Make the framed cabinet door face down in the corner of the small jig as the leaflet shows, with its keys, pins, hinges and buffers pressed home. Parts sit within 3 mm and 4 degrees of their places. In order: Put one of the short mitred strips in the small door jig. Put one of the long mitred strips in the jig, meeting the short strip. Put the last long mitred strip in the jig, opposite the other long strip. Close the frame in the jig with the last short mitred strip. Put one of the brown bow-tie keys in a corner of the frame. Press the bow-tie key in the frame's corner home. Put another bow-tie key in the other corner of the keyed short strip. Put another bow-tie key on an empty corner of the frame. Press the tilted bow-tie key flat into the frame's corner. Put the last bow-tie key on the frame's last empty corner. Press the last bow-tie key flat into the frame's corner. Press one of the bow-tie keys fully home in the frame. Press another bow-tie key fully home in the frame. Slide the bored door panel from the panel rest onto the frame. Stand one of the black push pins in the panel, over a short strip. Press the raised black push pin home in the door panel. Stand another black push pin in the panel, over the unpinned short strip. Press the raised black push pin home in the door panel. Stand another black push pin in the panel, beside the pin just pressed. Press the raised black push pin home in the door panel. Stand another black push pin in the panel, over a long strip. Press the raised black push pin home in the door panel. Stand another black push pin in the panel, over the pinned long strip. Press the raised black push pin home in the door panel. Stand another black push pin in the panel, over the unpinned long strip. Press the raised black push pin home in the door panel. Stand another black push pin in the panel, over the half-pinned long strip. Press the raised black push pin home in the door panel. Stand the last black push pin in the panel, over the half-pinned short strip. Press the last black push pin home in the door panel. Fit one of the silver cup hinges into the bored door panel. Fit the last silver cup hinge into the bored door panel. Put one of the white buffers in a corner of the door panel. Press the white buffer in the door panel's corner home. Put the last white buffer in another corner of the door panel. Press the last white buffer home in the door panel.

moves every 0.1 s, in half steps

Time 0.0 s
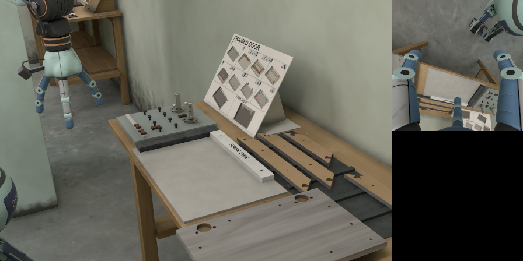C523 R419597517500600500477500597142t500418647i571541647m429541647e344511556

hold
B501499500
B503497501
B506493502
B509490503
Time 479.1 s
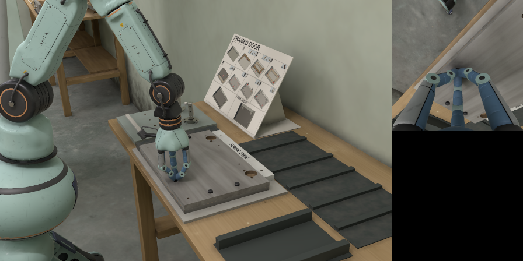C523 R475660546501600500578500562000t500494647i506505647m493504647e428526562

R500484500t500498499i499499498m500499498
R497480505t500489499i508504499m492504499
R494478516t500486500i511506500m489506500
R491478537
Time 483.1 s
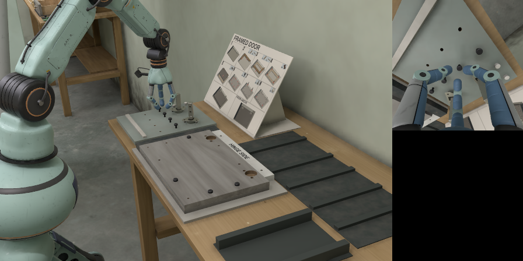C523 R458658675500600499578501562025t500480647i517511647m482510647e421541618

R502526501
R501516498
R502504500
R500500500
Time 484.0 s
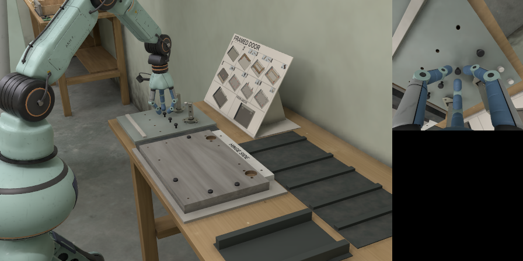C523 R459662675500600500578500562025t500480647i517511647m482510647e422544620

R502516500
R500510500
hold
hold
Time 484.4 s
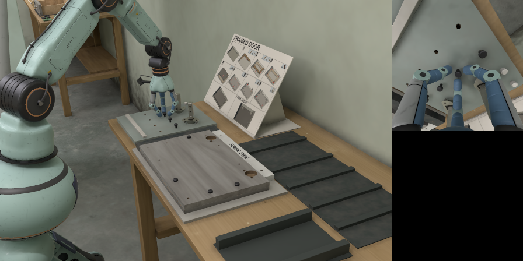C523 R459664675500600500578500562025t500480647i517511647m482510647e423545620

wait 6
Rt500506500i495497500m504498500
R502500500
Rt500506500i495497500m504498500
Rt500506500i495497500m505497500
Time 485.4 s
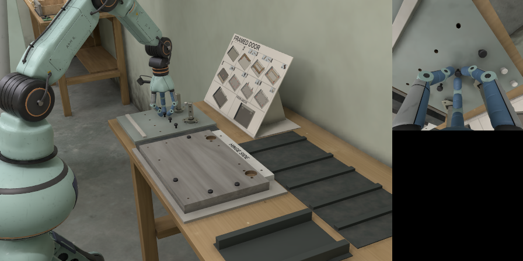C523 R459664675500600500578500562015t500485647i513508647m485508647e423545620

R500502500t500505500i495497500
Rt500506500i495497500m505497500
Rt500503498i496497497m504498497
Rt500506496i491495494m509495495
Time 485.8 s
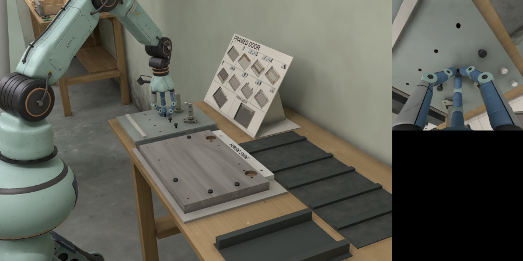C523 R459664675500600500578500562010t500489648i511507648m487507648e423545620

Rt500508495i489493493m511494493
Ri490494494m510494494
Rt500507496
hold
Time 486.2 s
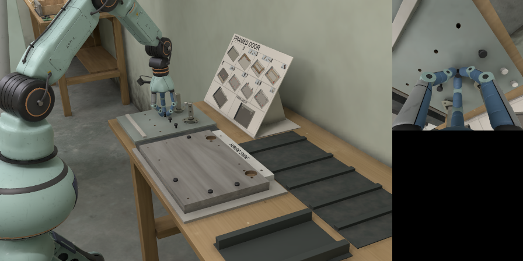C523 R459665675500600500578500562009t500489647i511506647m488507646e423545620

Rm509495495
hold
hold
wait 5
R500494500
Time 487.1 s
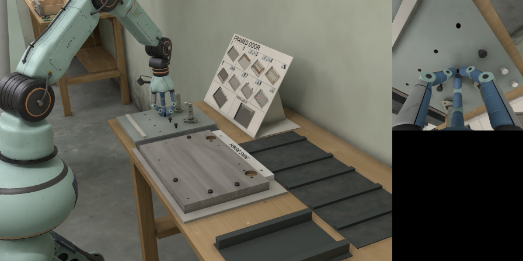C523 R459665675500600500578500562009t500489646i511506647m488507646e423545620

R500486500
R500482500
R500484502
R500490502
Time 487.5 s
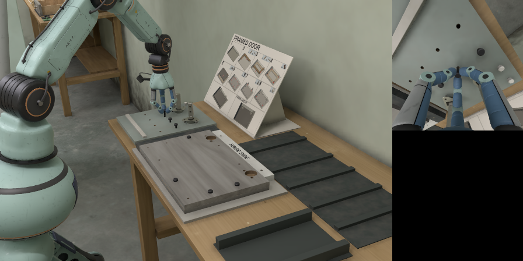C523 R459661675500600500578500562009t500489646i511506647m488507646e422543619

hold
hold
hold
R500484500i489496494
R500466498
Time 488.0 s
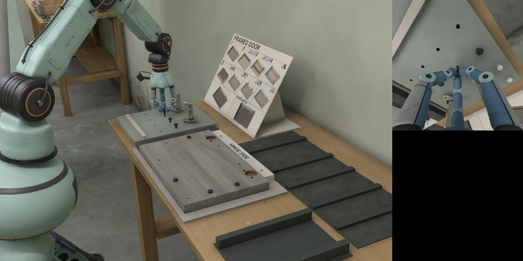C523 R459660675500600500578500562009t500489646i511506647m488507646e422543619

R494460493
R487466483
R476474463
R467482444
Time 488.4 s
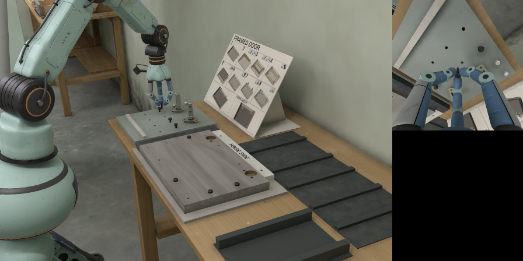C523 R456652671500600500578500562009t500489646i510507646m488507646e418536614

R472490439
R485494442
R495498446
R498502445i491494495m510495495
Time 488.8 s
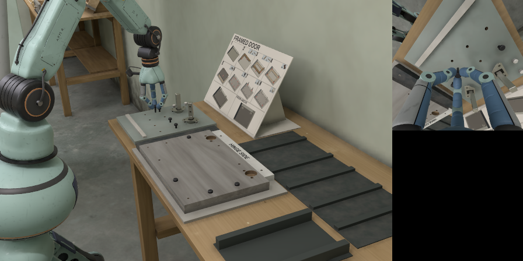C523 R452651658500600500578500563009t500489646i510507646m488507646e415529606

R499502440
R499500440
R500498436
R503500437
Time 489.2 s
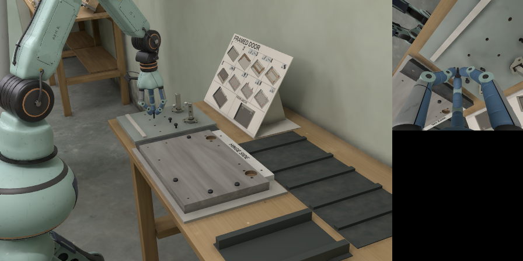C523 R452651644500600500578500562009t500489646i510506647m488507646e414525599

R506500435
R508498434
R508498432
R510498432
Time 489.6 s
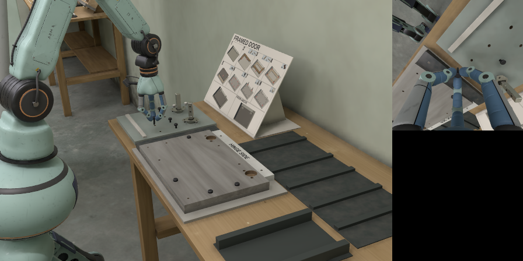C523 R454651632500600500578500562009t500489646i510506647m488507646e412522591

R510500432
R510500434
R509500436
R509498436t500506497i490495494
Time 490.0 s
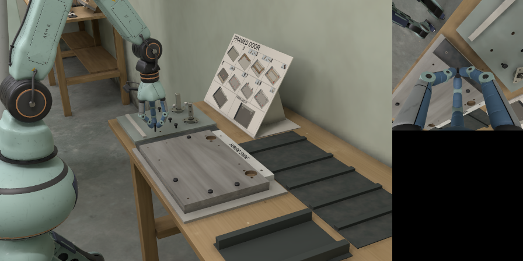C523 R456651615500600500578500562009t500489646i510506647m488507646e411520585

R507500436
R506500435
R508500434
R508500432
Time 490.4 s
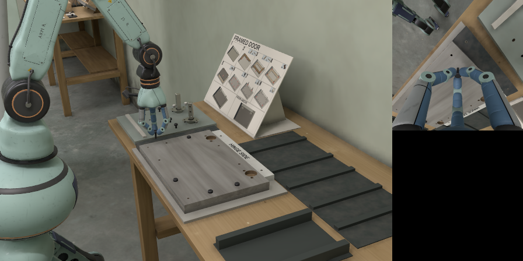C523 R458651601500600500578500563009t500489646i510506646m488507646e410518580

R508502426
R509502421
R510502423
R510502432
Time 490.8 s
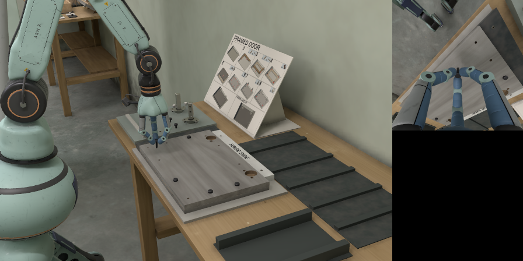C523 R459651586500600501578500563009t500489646i510506646m488507646e410517575

R507504455
R504506476
R502514493
R502520500
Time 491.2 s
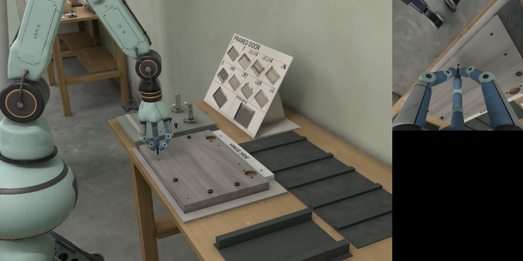C523 R461653578500600500578500562009t500489646i510506646m488507646e412518574

R502516501
R500506500
hold
hold
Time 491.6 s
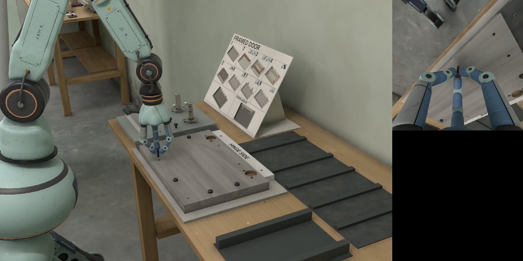C523 R461655578500600500578500562009t500489646i510506646m488507646e414519574

hold
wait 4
R500502500
R500502502500500498500
R500504502497500497500
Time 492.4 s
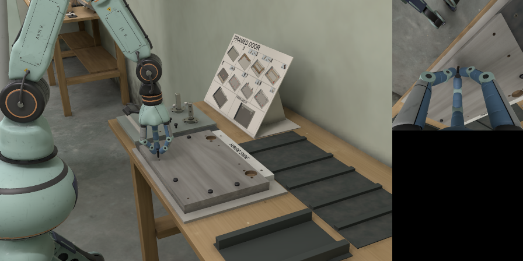C523 R461655578500600500578500562009t500489646i510506646m488507646e414519574

R500506502i490496495m511495494
R500506502500500498500
R500504502500500498500
R500504502
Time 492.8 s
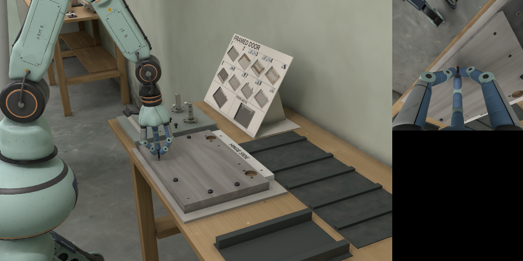C523 R461656578502600498578499562009t500489646i510507646m488507646e414519575

R500502502498500499500
hold
R500500500
hold
hold
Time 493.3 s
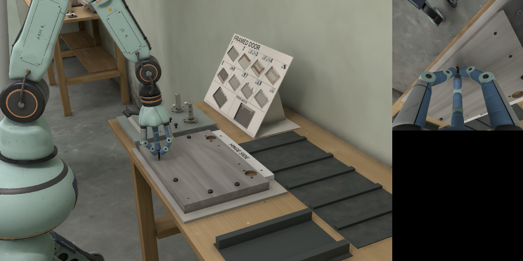C523 R461656578503600497578499562009t500489646i510507646m488507646e414519575

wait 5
R500502498
hold
R501502498
hold
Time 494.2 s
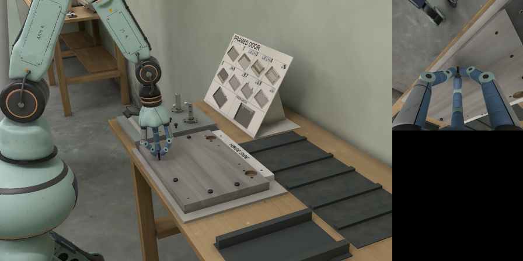C523 R461657578503600497578499562009t500489646i510507646m488507646e415519575

R500502500
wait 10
R500502500
hold
R500504500
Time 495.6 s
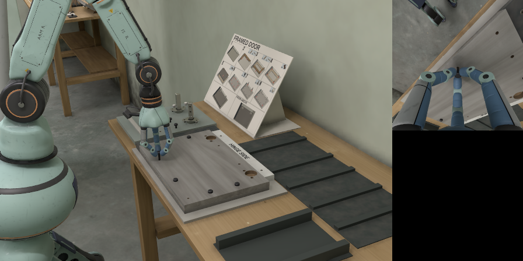C523 R461657578503600497578499562009t500489646i510507646m488507646e415520575

R500504500
R500504500
R500504500
R500504500
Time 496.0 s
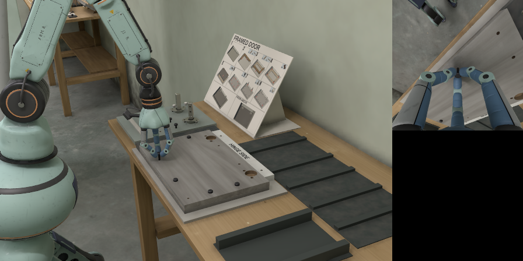C523 R461658578503600497578499562009t500489646i510507646m488507646e416520575

R502504500
hold
R500502500
R500504500
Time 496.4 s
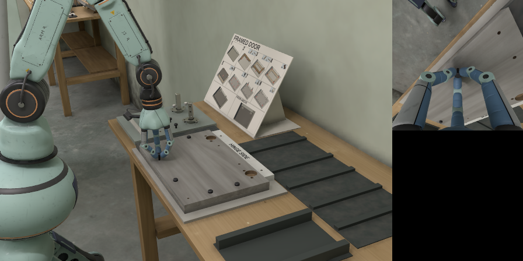C523 R461659578503600497578499562009t500489646i510507646m488507646e417520575

hold
R500504500
R500500500
hold
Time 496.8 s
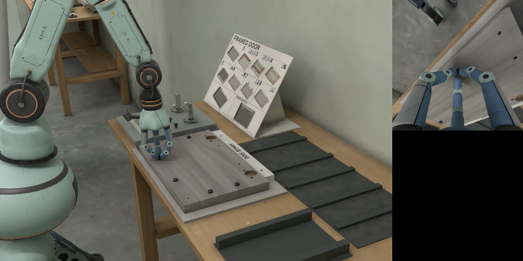C523 R461659578503600497578499562009t500489646i510507646m488507646e417521575

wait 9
Rt500504498i493497496m508497496
Rt500501499i498499499m502499499
Rt500499500i501501500m499501500
Rt500497500i503502500m497502500
